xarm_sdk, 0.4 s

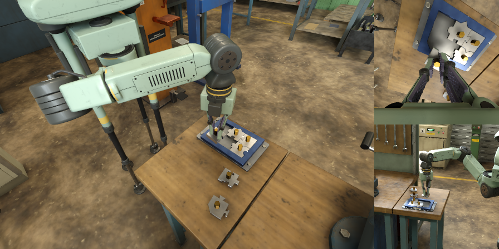R 644 105 83, 0 0 -100, 83 55 0, 12. Base. Camera 924 -182 523, -58 38 -72, 60 80 -7
arm.set_servo_cartesian([643.9, 105.0, 83.3, -179.9, 0.2, 123.4])
arm.set_gripper_position(88)
base.move(0.0, 0.0, 0.0)

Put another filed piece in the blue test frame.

arm.set_servo_cartesian([637.3, 122.0, 84.3, -179.9, 0.2, 105.6])
arm.set_gripper_position(50)
base.move(0.1, 0.0, 0.0)
